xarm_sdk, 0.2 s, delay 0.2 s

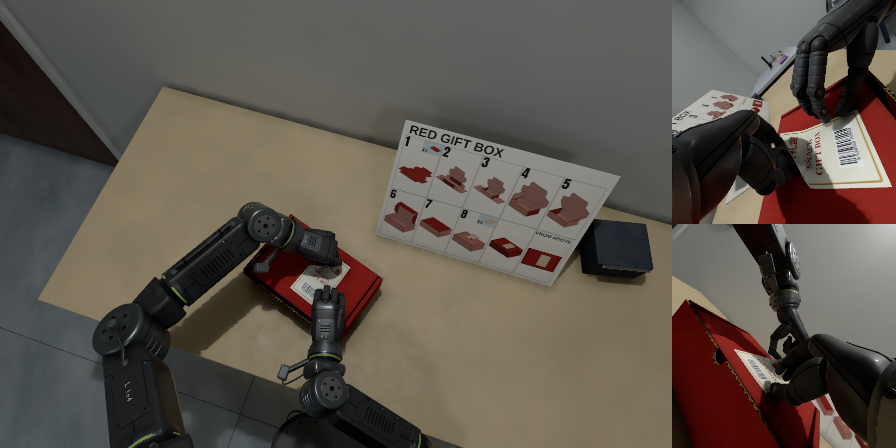R 436 118 92, 63 10 -77, 76 14 63, 11, tips 14 29 104, 18 53 105, 3 53 105, -10 54 102, -23 55 92. L 516 123 88, 4 -22 -97, 0 98 -22, 0, tips 9 -33 89, 16 -43 93, 5 -38 53, -9 -36 47, -18 -35 43. Base. Camera 220 43 1027, 38 8 -92, 21 -98 0
right.set_servo_cartesian([435.8, 117.8, 91.8, 140.6, 0.4, 99.8])
right.set_gripper_position(119)
right.move_thumb(13.8, 29.1, 104.1)
right.move_index(17.7, 53.2, 105.3)
right.move_middle(3.2, 52.8, 105.5)
right.move_ring(-10.2, 53.8, 102.1)
right.move_little(-22.8, 55.2, 91.9)
left.set_servo_cartesian([516.4, 122.6, 88.2, -167.2, 2.1, -179.4])
left.set_gripper_position(0)
left.move_thumb(9.0, -33.1, 88.8)
left.move_index(15.9, -42.5, 92.6)
left.move_middle(5.2, -37.9, 53.0)
left.move_ring(-8.9, -36.0, 47.2)
left.move_little(-18.5, -35.2, 42.9)
base.move(0.0, 0.0, 0.0)

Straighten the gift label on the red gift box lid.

right.set_servo_cartesian([441.1, 119.1, 86.0, 140.1, 0.3, 99.6])
right.set_gripper_position(117)
right.move_thumb(20.3, 28.7, 103.9)
right.move_index(17.7, 52.6, 105.3)
right.move_ring(-10.2, 53.1, 102.2)
right.move_little(-23.6, 54.7, 92.1)
left.set_servo_cartesian([514.6, 122.4, 85.3, -167.1, 1.9, -179.4])
left.set_gripper_position(5)
left.move_thumb(19.0, -46.1, 83.8)
left.move_index(19.0, -30.3, 82.9)
left.move_middle(5.2, -37.3, 53.3)
left.move_ring(-9.1, -36.2, 47.2)
left.move_little(-18.0, -34.4, 43.4)
base.move(0.0, -0.1, 0.0)
